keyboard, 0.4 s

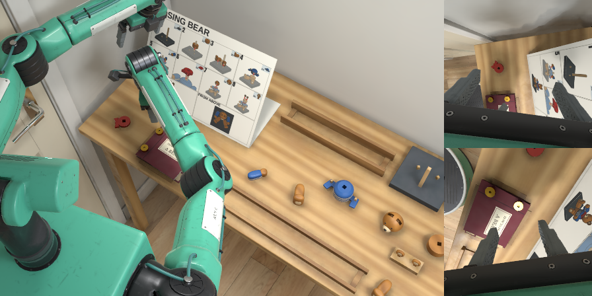R -254 1375 964, 0 100 0, -3 0 100, 60. L -287 1234 1117, -33 94 7, 77 23 60, 110. Base. Camera 1522, -4 86 52, 100 4 0

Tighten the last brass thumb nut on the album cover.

esc
